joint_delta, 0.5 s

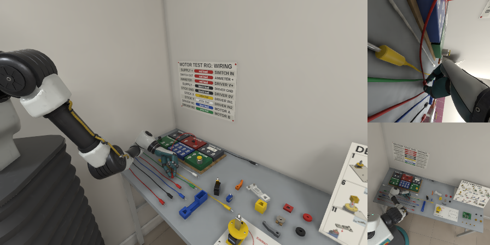R joints 5 18 66 -31 -105 61, 225 -491 15, -75 -8 -65, 11 -99 0, 0, tips 14 36 124, 16 56 126, 7 44 69, -10 40 61, -21 40 55. Torso joints 452. Base. Camera -459 -511 580, 91 -7 -41, -11 -99 -7

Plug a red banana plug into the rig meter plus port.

R496492505495496503500t502509498i502489496m500500496r500500497l500501498 B500500500
